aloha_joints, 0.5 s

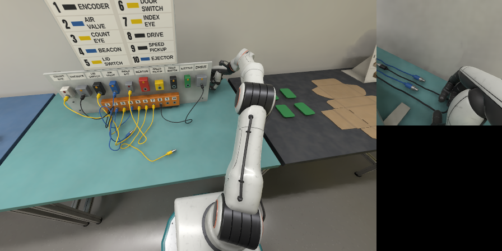R joints 21 48 54 22 70 -59, 826 -109 865, -6 37 -93, 98 18 0, 10, tips 25 44 155, 25 89 156, 9 62 105, -14 57 94, -31 55 85. Torso joints 346. Base. Head -8 49. Camera 20 145 1410, 65 -9 -75, -14 -99 0
[0.362, 0.834, 0.943, 0.387, 1.219, -1.023, 0.07, 0.025, 0.044, 0.155, 0.025, 0.089, 0.156, 0.009, 0.062, 0.105, -0.014, 0.057, 0.094, -0.031, 0.055, 0.085, 0.346, 0.000, 0.000, 0.000, -0.135, 0.849]

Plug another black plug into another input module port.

[0.358, 0.833, 0.972, 0.406, 1.187, -1.026, 0.07, 0.024, 0.044, 0.154, 0.025, 0.089, 0.156, 0.009, 0.062, 0.106, -0.014, 0.057, 0.094, -0.030, 0.055, 0.085, 0.346, 0.000, 0.000, 0.000, -0.133, 0.849]
